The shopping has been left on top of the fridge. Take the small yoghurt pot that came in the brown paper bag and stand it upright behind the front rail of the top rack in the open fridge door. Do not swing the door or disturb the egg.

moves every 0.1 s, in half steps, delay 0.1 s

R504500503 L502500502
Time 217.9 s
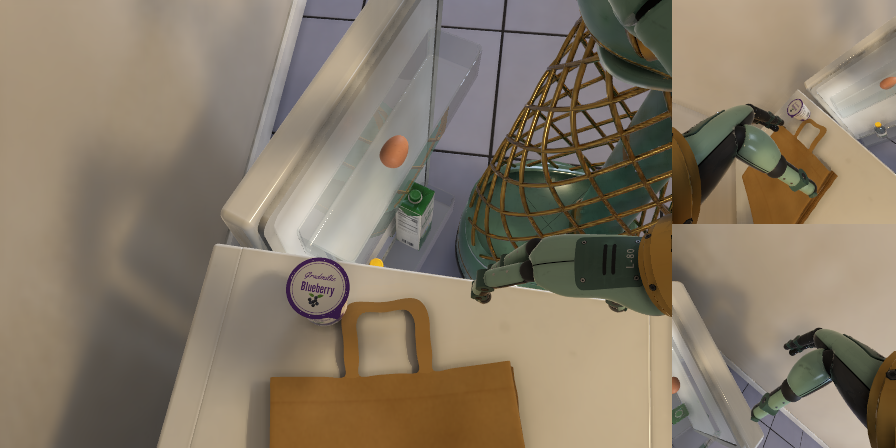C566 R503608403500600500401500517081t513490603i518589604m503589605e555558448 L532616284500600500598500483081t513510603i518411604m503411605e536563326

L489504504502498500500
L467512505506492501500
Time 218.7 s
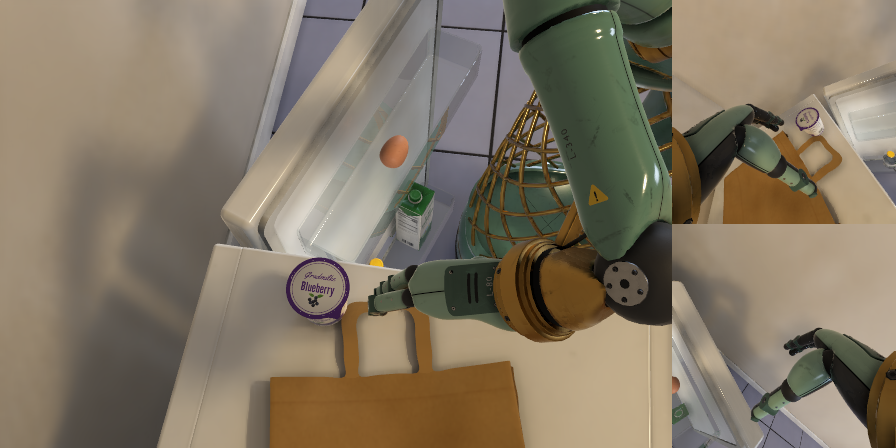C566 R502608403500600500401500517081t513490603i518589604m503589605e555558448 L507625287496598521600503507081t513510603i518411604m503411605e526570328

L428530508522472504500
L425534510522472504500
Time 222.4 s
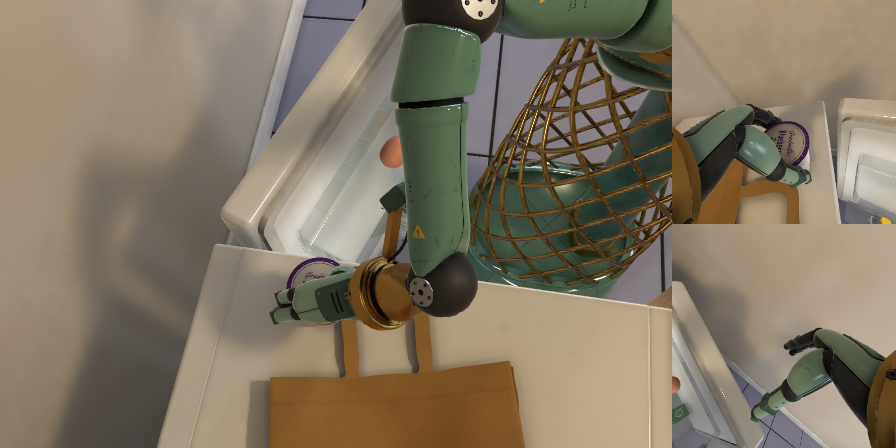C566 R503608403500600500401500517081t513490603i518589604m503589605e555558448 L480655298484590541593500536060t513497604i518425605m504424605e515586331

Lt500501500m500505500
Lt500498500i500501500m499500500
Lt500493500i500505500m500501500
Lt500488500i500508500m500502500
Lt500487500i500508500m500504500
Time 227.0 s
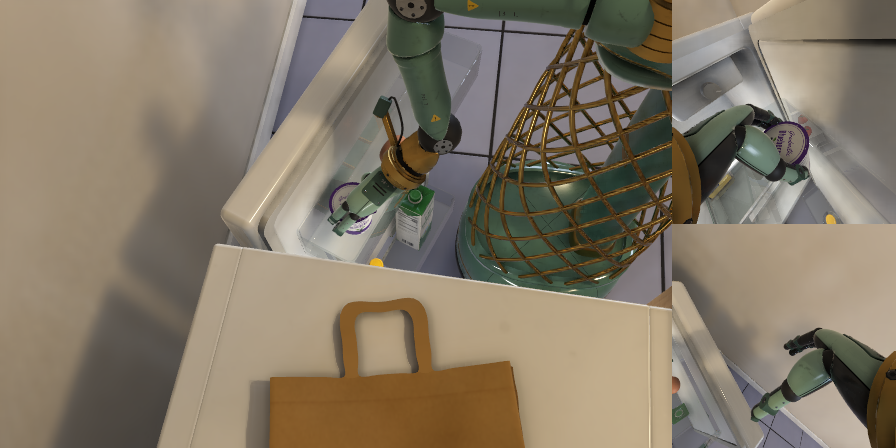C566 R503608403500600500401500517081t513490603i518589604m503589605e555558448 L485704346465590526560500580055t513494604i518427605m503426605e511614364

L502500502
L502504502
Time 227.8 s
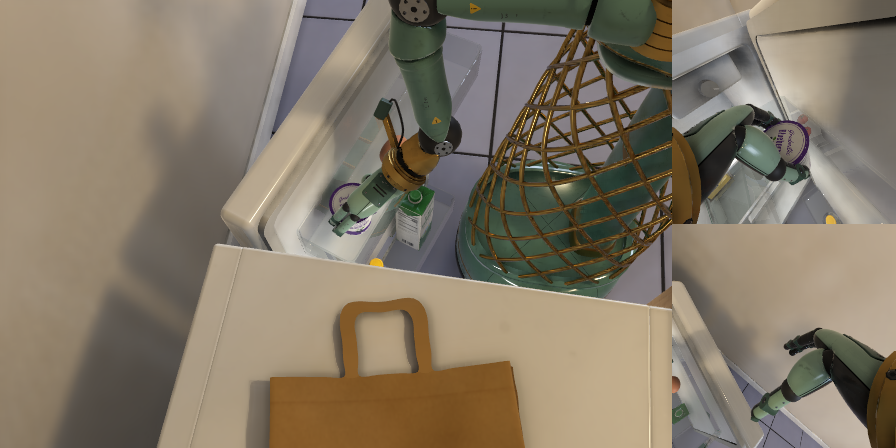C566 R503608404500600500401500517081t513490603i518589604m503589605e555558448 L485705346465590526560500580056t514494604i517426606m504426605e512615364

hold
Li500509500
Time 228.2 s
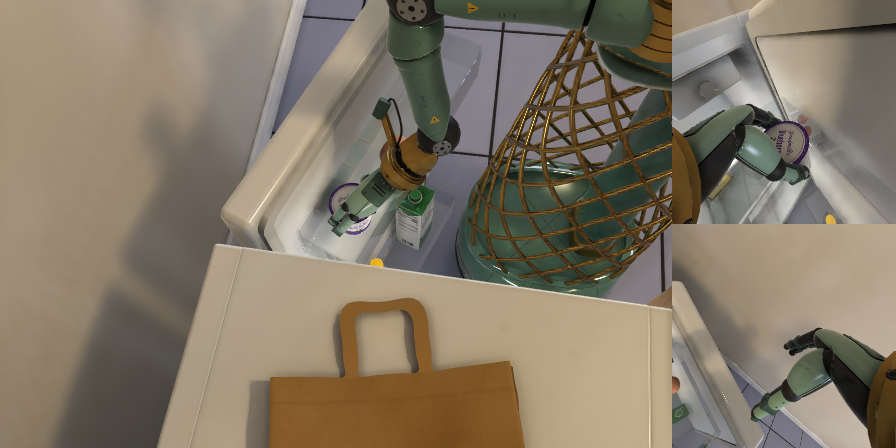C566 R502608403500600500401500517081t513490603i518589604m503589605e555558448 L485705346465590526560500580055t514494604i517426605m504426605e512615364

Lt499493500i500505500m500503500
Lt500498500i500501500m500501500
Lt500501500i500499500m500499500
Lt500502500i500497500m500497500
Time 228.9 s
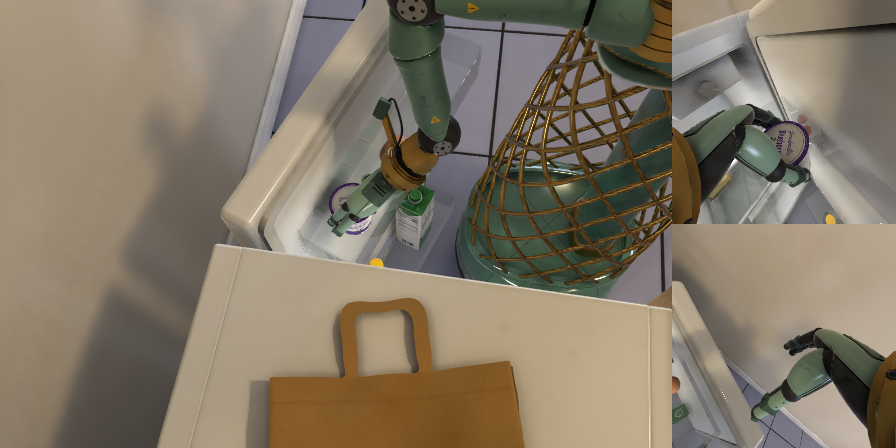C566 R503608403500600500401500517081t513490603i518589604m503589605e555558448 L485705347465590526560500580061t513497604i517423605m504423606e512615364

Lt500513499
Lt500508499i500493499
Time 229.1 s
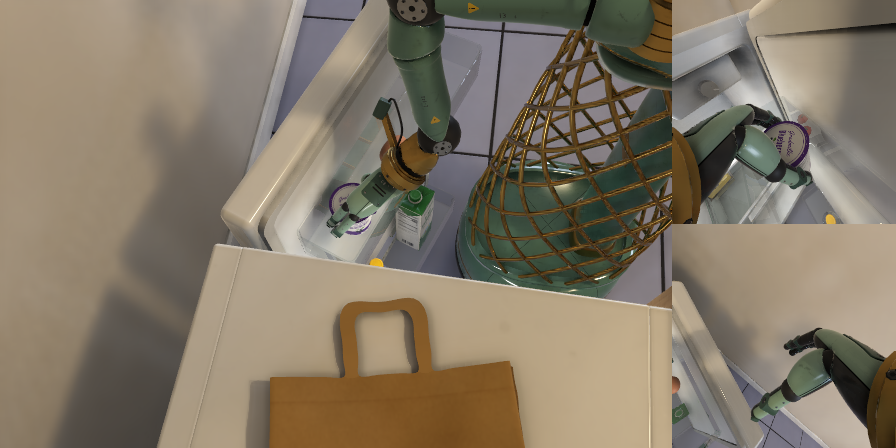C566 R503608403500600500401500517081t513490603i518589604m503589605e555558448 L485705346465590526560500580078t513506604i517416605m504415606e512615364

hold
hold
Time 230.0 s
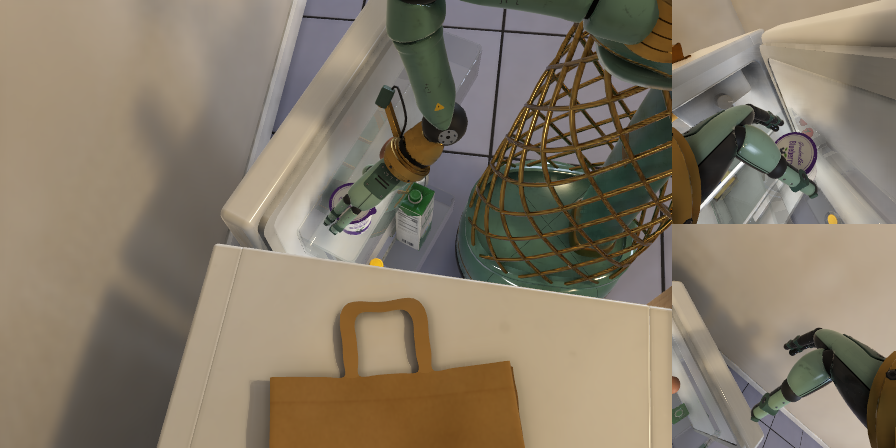C566 R503608403500600500401500517081t513490603i518589604m503589605e555558448 L486693345465590526560500580081t513511603i517411604m504410606e511604363

L509418469
L510424467
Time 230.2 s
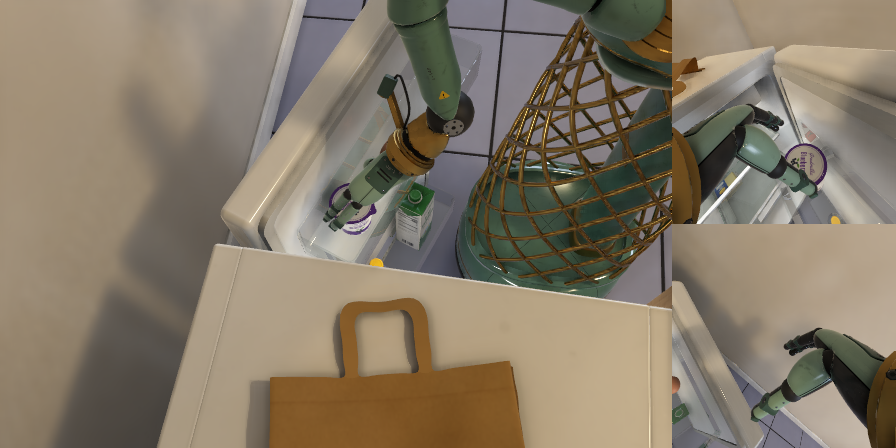C566 R503608403500600500401500517081t513490603i518589604m503589605e555558448 L487684342465590526560500580081t513511603i517411604m504410606e512595361

L509432469e516436480
L506446475e517448485
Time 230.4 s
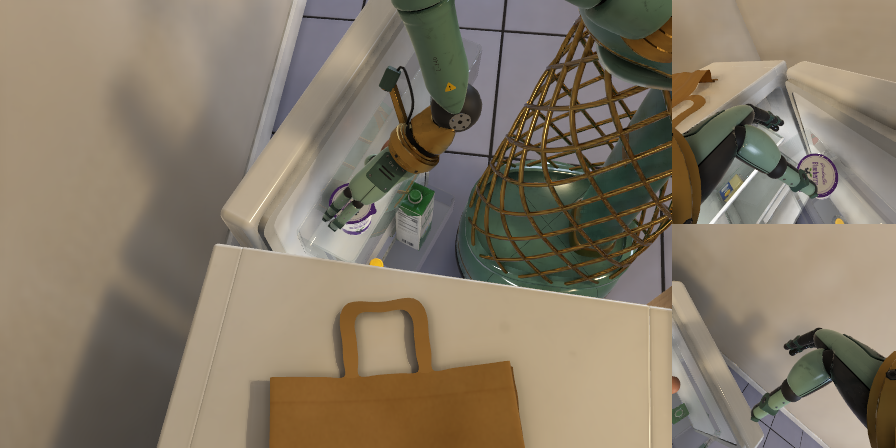C566 R503608403500600500401500517081t513490603i518589604m503589605e555558448 L488676338465590526560500580081t513511603i517411604m504410606e513588358

L505460483e514462488
L503478492
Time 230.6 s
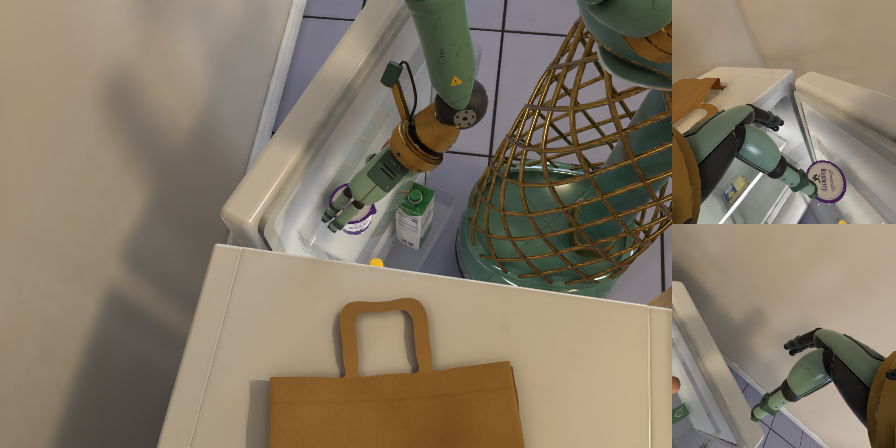C566 R503608403500600500401500517081t513490603i518589604m503589605e555558448 L488672336465590526560500580081t513511603i517411604m504410606e515583357

L502494498
hold
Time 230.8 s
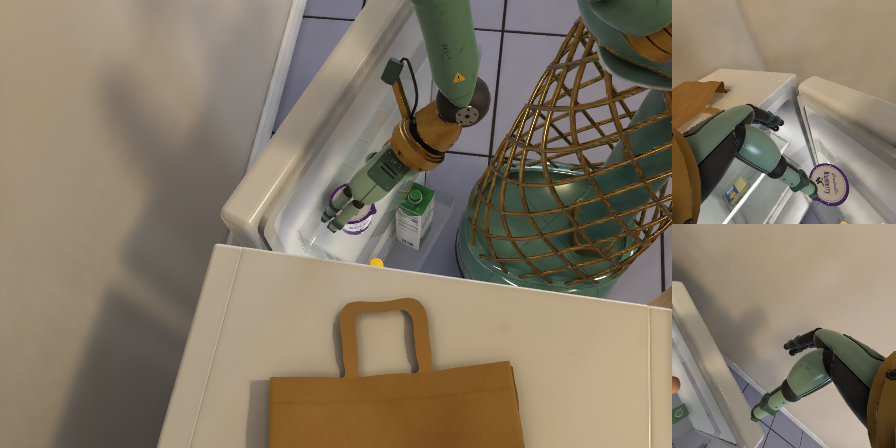C566 R503608403500600500401500517081t513490603i518589604m503589605e555558448 L488671336465590526560500580081t513511603i517411604m504410606e515582357

hold
hold
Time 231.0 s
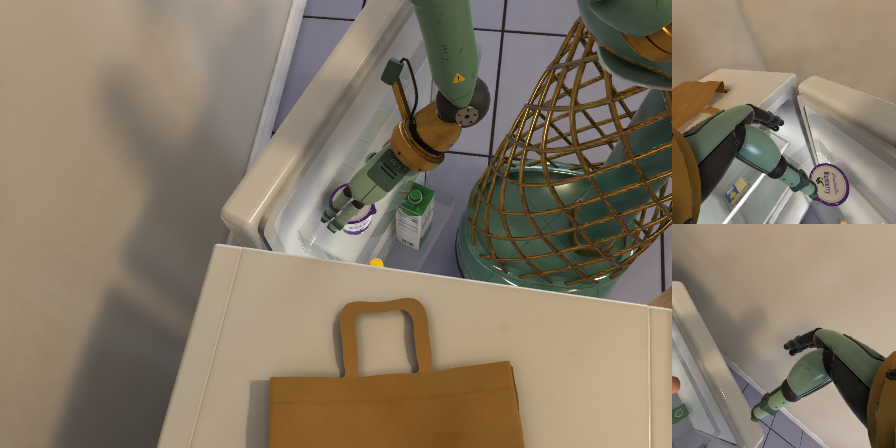C566 R502608403500600500401500517081t513490603i518589604m503589605e555558448 L488671336465590526560500580081t513511603i517411604m504410606e515582357

hold
hold
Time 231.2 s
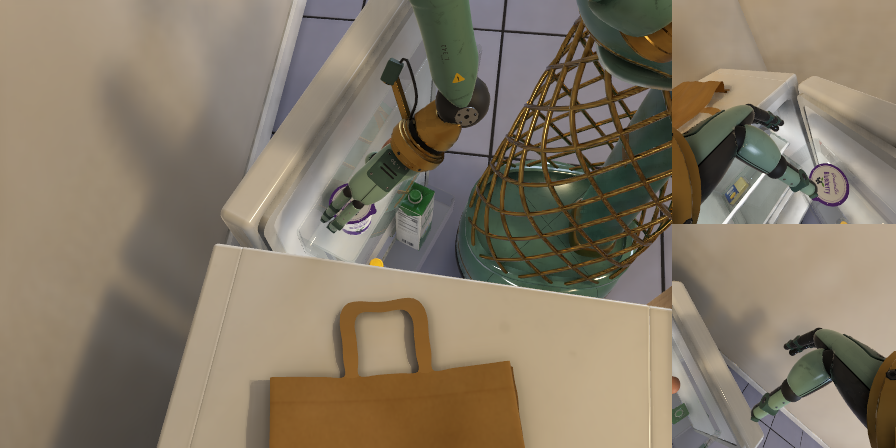C566 R503608403500600500401500517081t513490603i518589604m503589605e555558448 L488671336465590526560500580081t513511603i517411604m504410606e515582357

hold
hold
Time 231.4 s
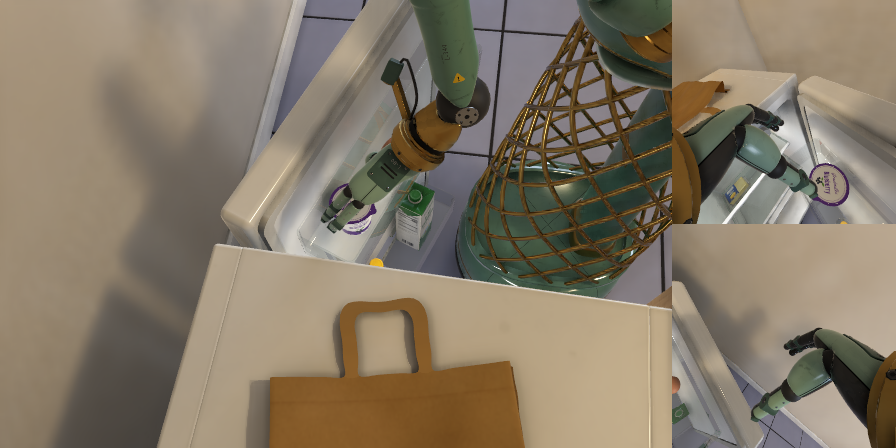C566 R503608403500600500401500517081t513490603i518589604m503589605e555558448 L488671336465590526560500580081t513511603i517411604m504410606e515582357

hold
hold
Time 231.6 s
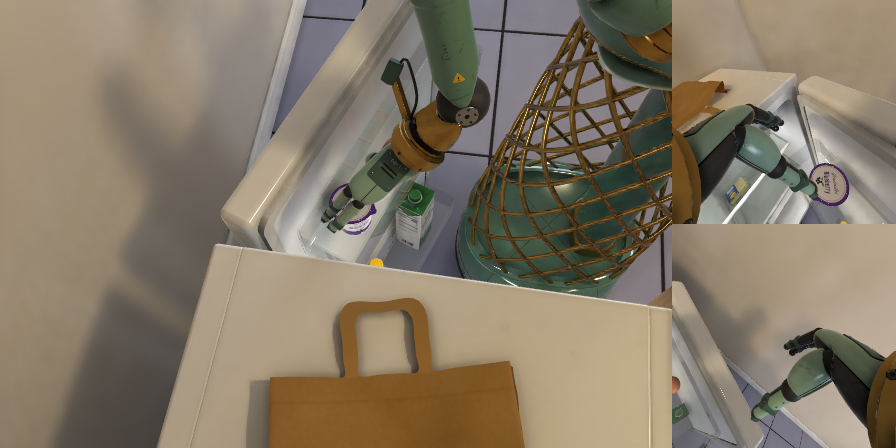C566 R503608403500600500401500517081t513490603i518589604m503589605e555558448 L488671336465590526560500580081t513511603i517411604m504410606e515582357

done
